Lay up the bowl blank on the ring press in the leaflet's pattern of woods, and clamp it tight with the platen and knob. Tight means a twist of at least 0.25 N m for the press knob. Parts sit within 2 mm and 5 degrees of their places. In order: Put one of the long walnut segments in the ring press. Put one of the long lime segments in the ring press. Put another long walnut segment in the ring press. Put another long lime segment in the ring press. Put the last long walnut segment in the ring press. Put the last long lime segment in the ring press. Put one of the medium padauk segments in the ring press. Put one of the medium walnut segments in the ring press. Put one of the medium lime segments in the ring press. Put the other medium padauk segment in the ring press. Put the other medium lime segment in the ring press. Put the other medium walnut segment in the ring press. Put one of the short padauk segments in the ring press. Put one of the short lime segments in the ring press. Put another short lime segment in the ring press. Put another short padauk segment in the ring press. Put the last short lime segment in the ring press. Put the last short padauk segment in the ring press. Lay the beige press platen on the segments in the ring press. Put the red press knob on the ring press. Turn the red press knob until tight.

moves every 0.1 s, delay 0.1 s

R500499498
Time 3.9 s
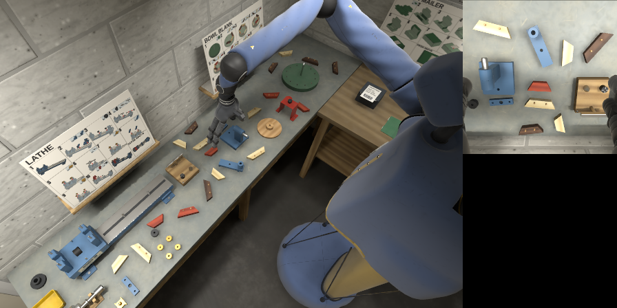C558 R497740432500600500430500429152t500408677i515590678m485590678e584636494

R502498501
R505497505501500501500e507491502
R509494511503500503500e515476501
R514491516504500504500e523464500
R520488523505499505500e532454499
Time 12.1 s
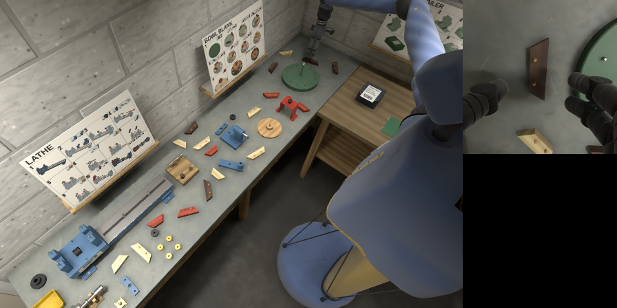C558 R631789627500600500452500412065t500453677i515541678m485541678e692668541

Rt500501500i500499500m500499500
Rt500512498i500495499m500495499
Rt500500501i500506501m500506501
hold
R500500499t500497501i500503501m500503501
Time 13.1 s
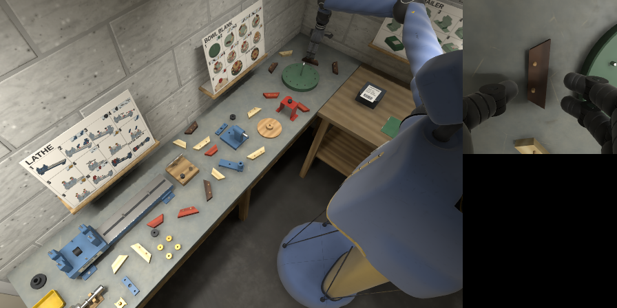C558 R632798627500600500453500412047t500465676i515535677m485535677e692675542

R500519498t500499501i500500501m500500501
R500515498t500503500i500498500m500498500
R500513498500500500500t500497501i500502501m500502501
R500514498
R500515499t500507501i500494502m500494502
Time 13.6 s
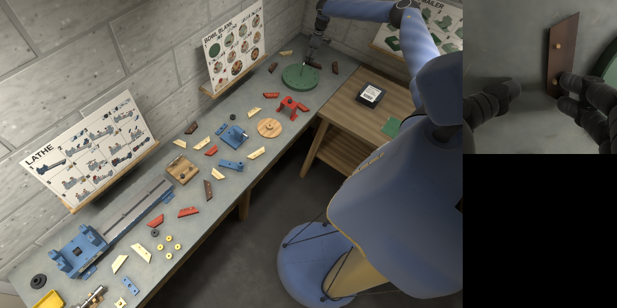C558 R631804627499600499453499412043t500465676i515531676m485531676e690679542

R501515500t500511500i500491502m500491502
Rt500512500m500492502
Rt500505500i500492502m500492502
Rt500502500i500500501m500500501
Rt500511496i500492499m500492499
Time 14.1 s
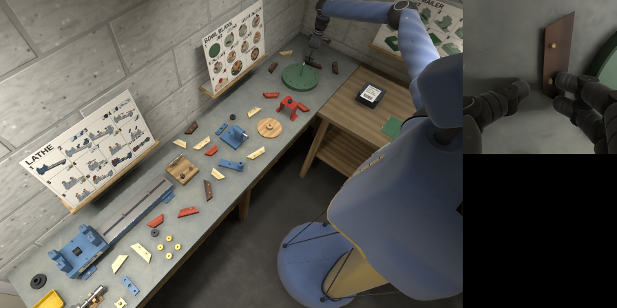C558 R631804626498600497453497412027t500477676i515526677m485526677e688680542

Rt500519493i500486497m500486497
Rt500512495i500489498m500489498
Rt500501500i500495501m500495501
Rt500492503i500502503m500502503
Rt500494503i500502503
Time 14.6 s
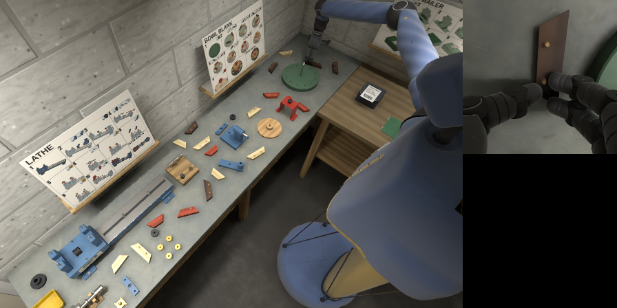C558 R630805627499600498453497412008t500488673i515519674m485519674e687680543

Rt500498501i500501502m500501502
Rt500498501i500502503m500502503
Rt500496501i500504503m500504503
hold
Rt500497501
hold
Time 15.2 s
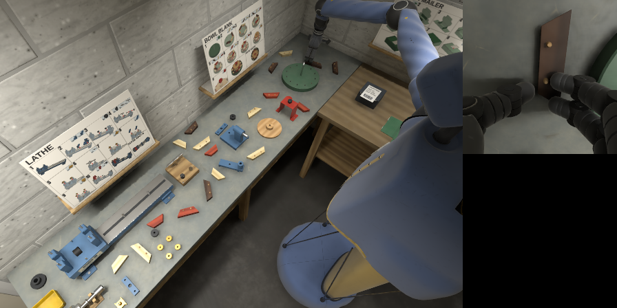C558 R630805627499600498453498412017t500481675i515521674m485521674e688680542

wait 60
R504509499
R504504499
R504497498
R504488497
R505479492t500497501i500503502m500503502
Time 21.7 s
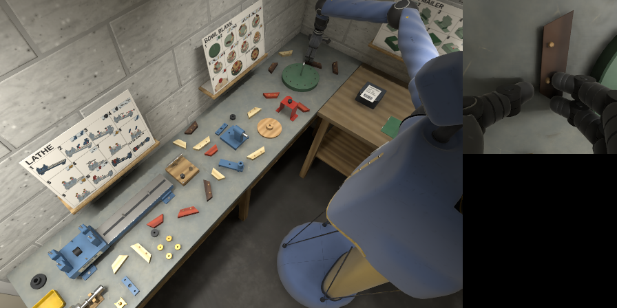C558 R632803628500600499453499412020t500481675i515524677m485524677e690679542

R505473487t500493501i500503501m500503501
R508481484t500482501i500511501m500511501
R509494483500499500500t500492501i500503501m500503501
R507502487t500489500i500508500m500508500e506501499
R504503492t500492500i500508500m500508500
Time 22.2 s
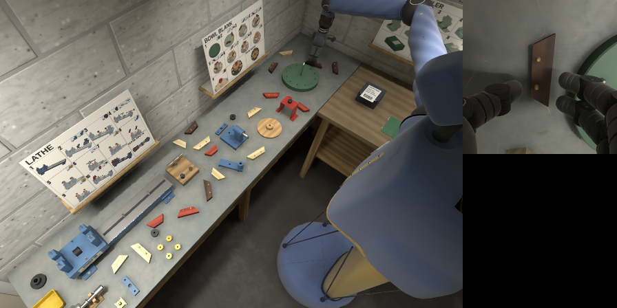C558 R635797621499600501454500411041t500468677i515531678m485531678e702674540

R502501496
Ri500504500m500504500
R501498498
hold
hold
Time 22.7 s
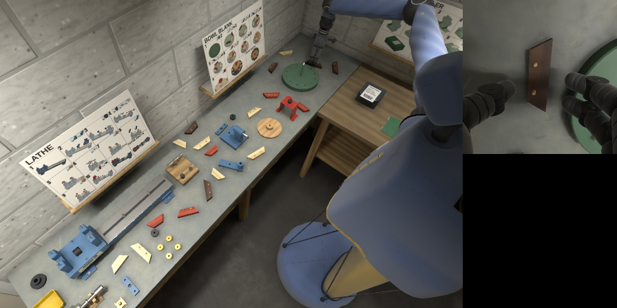C558 R636798620500600500454500411055t500460677i515538678m485538678e703674540

hold
R500503498t500501500i500499500m500499500
R501507498i500499500m500499500
R501511498t500505499i500496499m500496499
R501513498t500502500i500498500m500498500
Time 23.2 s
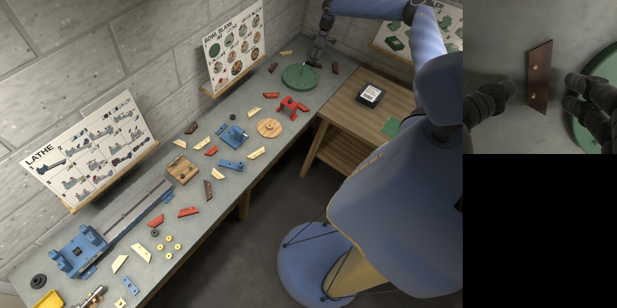C558 R636801620500600500454500411052t500462676i515537678m485537678e702675540

R501514499t500505500i500496500m500496500
R500513499t500499500i500500501m500500501
R500510498t500499500
R499507498i500501500
R500507498t500509501i500491500m500494501
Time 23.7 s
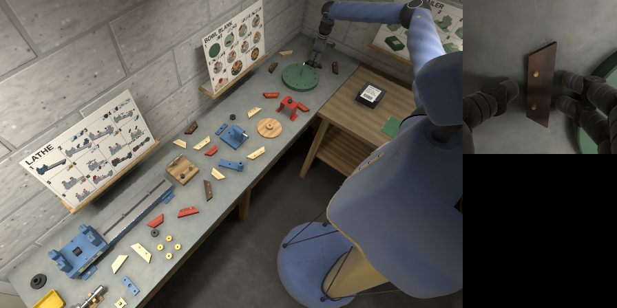C558 R637806620498600499454499411047t500464676i515535678m485531677e701679541

Rt500511501i500487500m500490501
Rt500512500i500488500
Rt500505499i500496499m500497500
Rt500513495i500491497m500493497
Rt500521491i500484494m500485494
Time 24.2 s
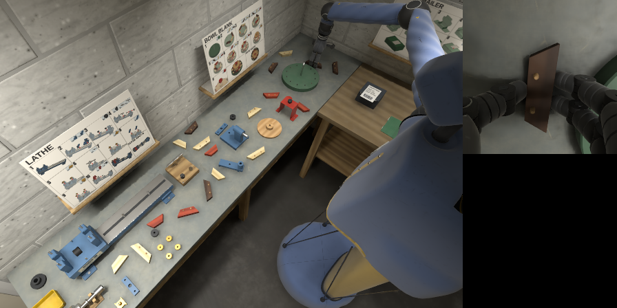C558 R637808620499600500454500411026t500475676i515524678m485522678e701679541

R499499497t500524490i500482494m500483494
Rt500524489i500482493m500483493
Rt500525489i500481493m500482493
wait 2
R499493497
R499487497
R499479498
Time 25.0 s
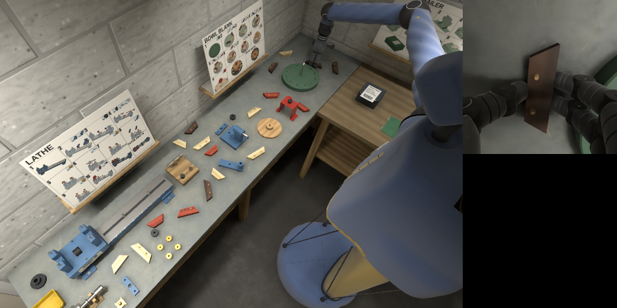C558 R637807620499600500454500411024t500476676i515523677m485522677e702678541

R500474497500499500500t500520492i500485495m500486495
R500474492500495500500t500517494i500487496m500488496e501488499
R499477486500491500500
R497480480500487500500
R497485476500484499500
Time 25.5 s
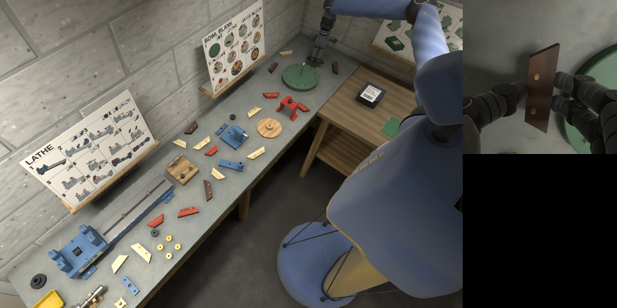C558 R636796617499600501460500408024t500476676i515523678m485522677e706672539

R497489475500482499500t500519493i500486495m500487495
R497492474499481500500
R496495475499482500500t500521491i500484494m500485494
R497497476499482500500t500523490i500482493m500482493
R496498477499482500500t500525490i500481493m500481493
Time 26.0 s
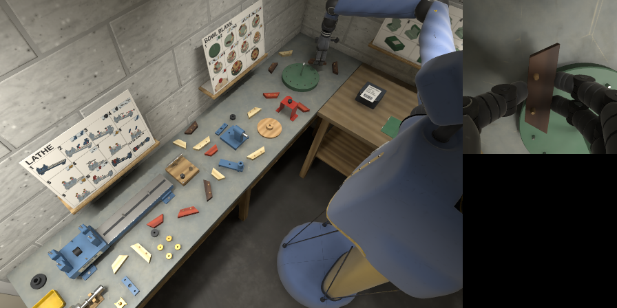C558 R634791605500600501492500400024t500476676i515523678m485522677e713669537

R496498477499482500500t500522491i500483494m500483494e501496499
R497498477499481499500t500525489i500480492m500481492
R497497478499482499500t500523490i500482493m500483493
R497498479498482499500m500482493
R497499480498482500500t500525489i500480493m500481493
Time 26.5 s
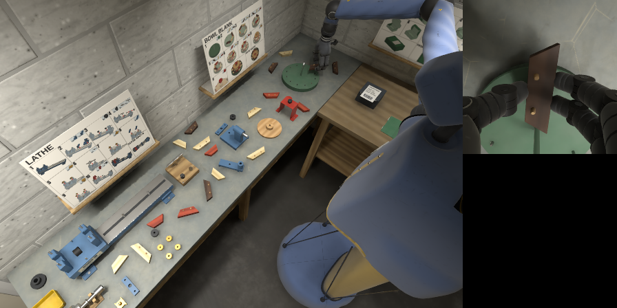C558 R632791592501600499530499405024t500476676i515523677m485522677e717666536

R496499481499482500500t500523491i500482494m500483494
R496498482499483500500t500525489i500480493m500481493
R496497485499485500500
R496498487499487500500t500523490i500482493m500482493
R496499490499489500500e496497501
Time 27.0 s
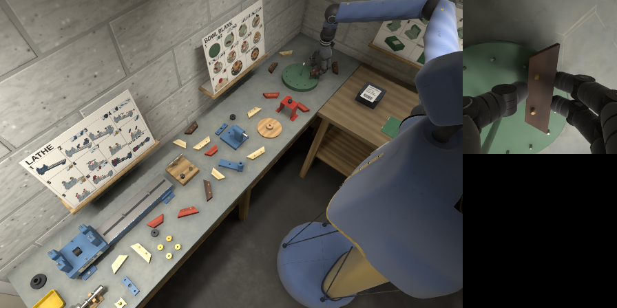C558 R630791584501600498557497418024t500476676i515523678m485522677e718666535

R496500491500491500500
R496502491500491500500t500517493i500486495m500487495
R497504491499491501500t500517494e500509502
R497504491500491501500e501513502
R497505491500490500500e499510502
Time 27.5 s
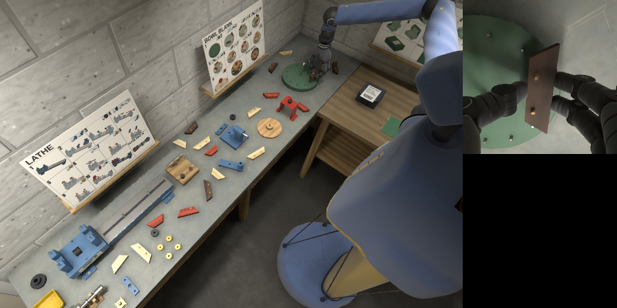C558 R628793579501600497572497431024t500476676i515523678m485522677e717667536

R496505491500490500500
R496505492500492501500
R498504493500494501500
R499501495500495500500
R499499498
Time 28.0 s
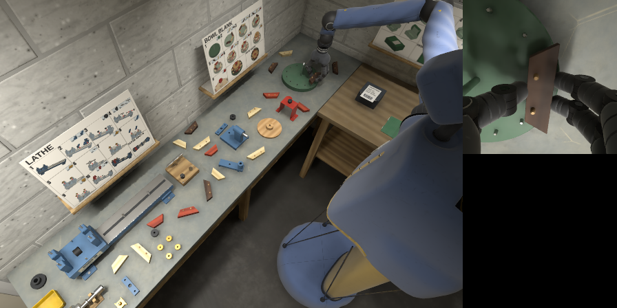C558 R627797575501600497582497443024t500476676i515523678m485522677e717669536

hold
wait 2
R500498498
hold
R500500499
R500502499501501499500
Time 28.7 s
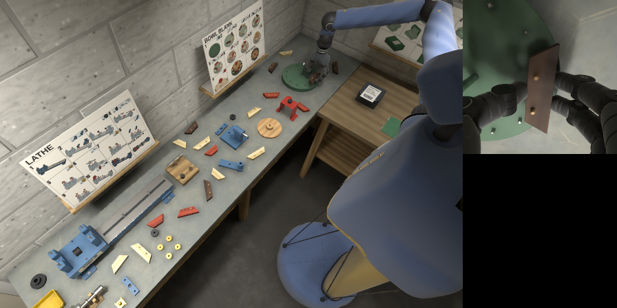C558 R626797575502600497583497444024t500476676i515523678m485522677e716669536

R500503498
R500502498
R500502499
R500502499
R500501498
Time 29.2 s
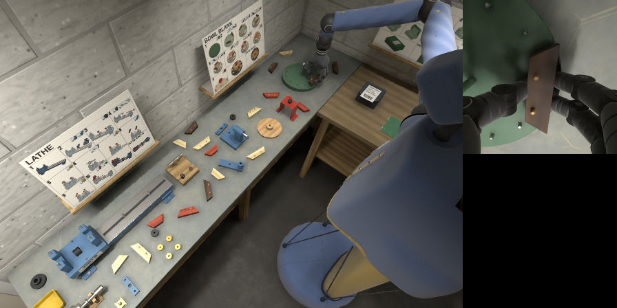C558 R626799575502600498582497443024t500476676i515523678m485522677e715669537

R501501498
R501502498
R501502498
R500502498t500521492i500484494m500485495
R500503498t500523490i500482493m500483494
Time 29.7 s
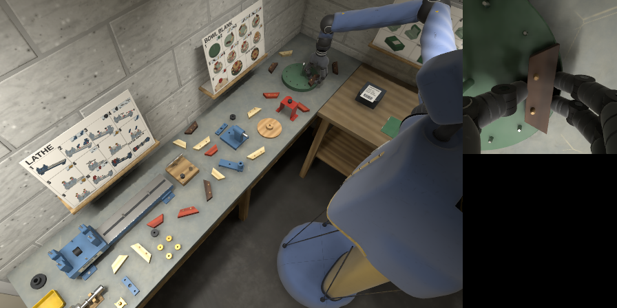C558 R626801575502600498582497443024t500476676i515523677m485522677e715670537

Rt500526489i500479492m500480493
hold
R501502498499500499500t500526489m500479492
hold
hold
R501500498
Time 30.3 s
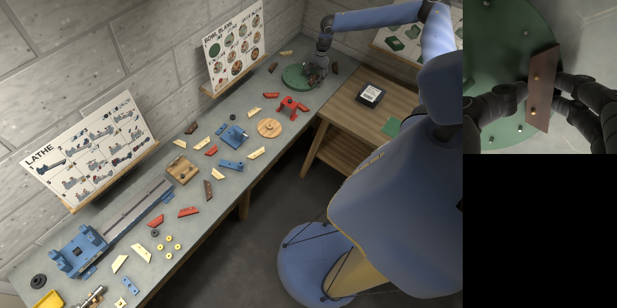C558 R626801575502600498582497443024t500477675i515523677m485522677e715670537

R501499498
R501498498
R501497498
hold
hold
R500496498
